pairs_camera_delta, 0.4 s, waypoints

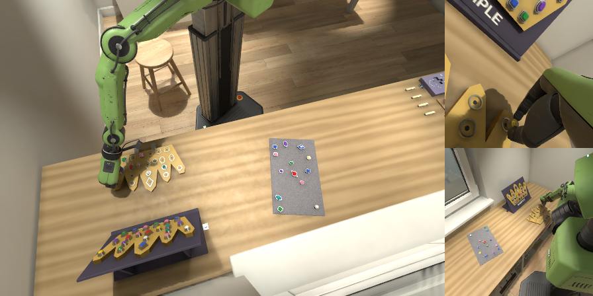R -423 132 866, -33 43 84, -7 88 -47, 3, tips 15 34 125, 16 60 126, 7 44 67, -10 41 60. Base. Camera 882, 0 -42 -91

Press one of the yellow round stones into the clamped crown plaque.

position x=+1 y=+5 z=+8 rotation rx=-0.9 ry=-0.1 rz=-0.6 grip=-3 thumb thumb_x=+0 thumb_y=+5 thumb_z=-1 index index_x=+1 index_y=-5 index_z=-1 middle middle_x=+0 middle_y=+0 middle_z=-1 ring ring_x=+0 ring_y=+0 ring_z=+0 | base forward=+0 left=+0 turn_left=+0.0
